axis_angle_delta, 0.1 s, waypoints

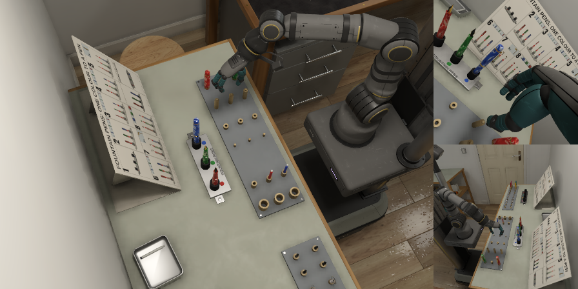R 437 -157 1028, 1 1 -100, 100 1 1, 37, tips 12 14 105, 17 64 106, 3 64 105. Base. Camera 776 476 2148, -19 -39 -90, -92 38 3

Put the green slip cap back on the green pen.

position: -4.9 -6.6 -3.0; rotation: -0.11 0.05 -0.99 4.2; gripper: 3.8; thumb: 0.0 0.0 0.0; index: 0.0 0.0 0.0; middle: 0.0 0.0 0.0
base: 0.0 0.1 0.0
